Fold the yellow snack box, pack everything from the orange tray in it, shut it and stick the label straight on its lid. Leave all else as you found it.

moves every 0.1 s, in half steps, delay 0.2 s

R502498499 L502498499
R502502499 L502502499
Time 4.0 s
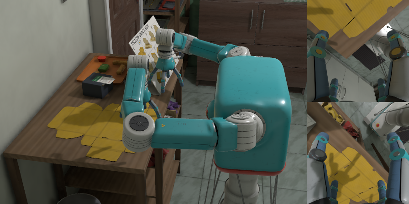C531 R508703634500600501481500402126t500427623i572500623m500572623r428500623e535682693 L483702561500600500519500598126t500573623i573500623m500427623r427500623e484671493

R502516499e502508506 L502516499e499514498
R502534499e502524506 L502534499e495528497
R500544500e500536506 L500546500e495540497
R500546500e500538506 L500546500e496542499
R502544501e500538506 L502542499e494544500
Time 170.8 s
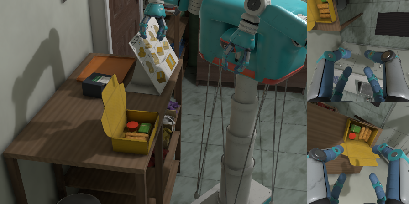C531 R496643616486594469445466424073t500457623i543500623m500543623r457500623e469614692 L565644544468594486577534554038t500526623i526500623m500475623r474500623e638620515

R501498499 L501498499 B501505566
B501507570
B500510572
B500512575
B500515575
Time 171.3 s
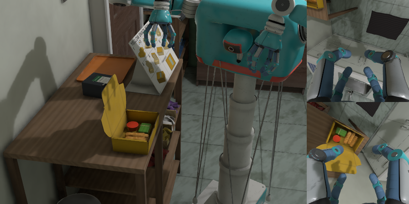C531 R503643594493594466463466414073t500457623i543500623m500543623r457500623e459614658 L587645539472594479563534569038t500526623i526500623m500475623r474500623e668620529

B500517571
B499520567
L500496500 B498523564
B498526561
B497528558
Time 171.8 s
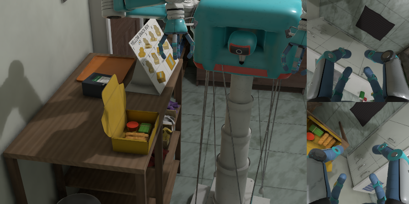C531 R521643566504594466492466406073t500457623i543500623m500543623r457500623e459614617 L617645540480594472538534586038t500526623i526500623m500475623r474500623e696620553

B497531550
B498533546
B498534541
B499536529
B500537526
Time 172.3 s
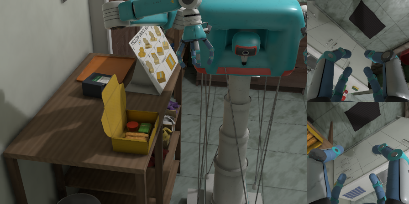C531 R534643554509594467508466406073t500457623i543500623m500543623r457500623e464614594 L634644544485594468523534591038t500526623i526500623m500475623r474500623e709620571

hold
B508539506
B519539505
B532538488
L499502486 B542536478
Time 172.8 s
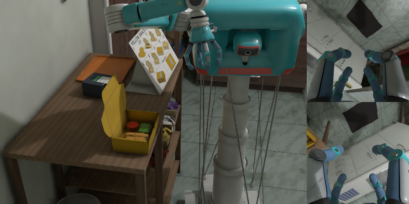C531 R542643548512594467516466407073t500457623i543500623m500543623r457500623e469614580 L642644547488594467515535592038t500526623i526500623m500475623r474500623e714620578

R494500494 B551536478
B559535478
R502496502 L502498502 B565533477
B569532477
B571531477
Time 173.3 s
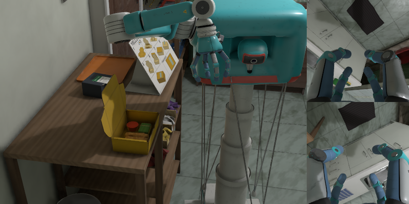C531 R542643524512594468516466407073t500457623i543500623m500543623r457500623e469614554 L642644523488594467515534593038t500526623i526500623m500475623r474500623e714620552

L498496502 B572530477
B569529477
B565528477
B559527477
B551526477
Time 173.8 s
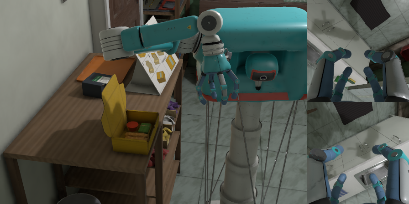C531 R542643485512594468516466407073t500457623i543500623m500543623r457500623e469614520 L642645485488594468515534593038t500526623i526500623m500475623r474500623e714620518

B541526476
B530526476
B519526476
B510526474
B505525474
